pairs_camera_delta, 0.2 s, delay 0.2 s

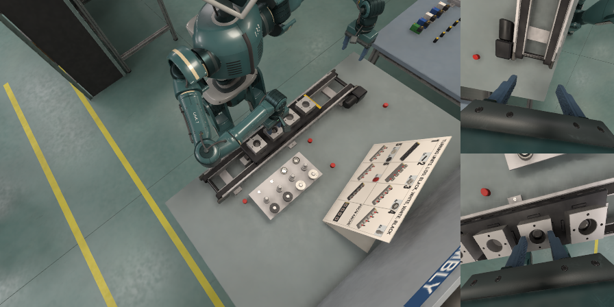R 188 -108 1043, 14 37 92, -77 62 -14, 42. L 534 -441 1057, 13 38 92, -62 -69 37, 80. Base. Camera 1943, -13 -38 -92

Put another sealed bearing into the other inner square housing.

R: position x=+4 y=+28 z=-24 | base forward=+0 left=+0 turn_left=+0.0
